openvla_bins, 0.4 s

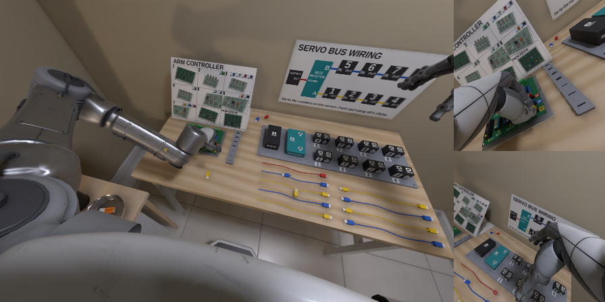R 486 -133 416, -29 53 79, 8 -81 58, 104, tips 9 -10 133, 25 112 135, 6 113 135, -11 113 131. L -71 -17 762, 2 53 85, -19 83 -52, 0, tips 17 -44 134, 18 -59 136, 7 -48 68, -11 -46 60. Base. Head 14 54. Camera 652, 0 -58 -81

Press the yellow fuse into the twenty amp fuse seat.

128 128 128 128 128 128 255 128 128 128 128 128 128 128 128 128 128 128 128 128 129 129 128 128 128 0 128 128 128 128 128 128 128 128 128 128 128 128 128 128 128 128 128
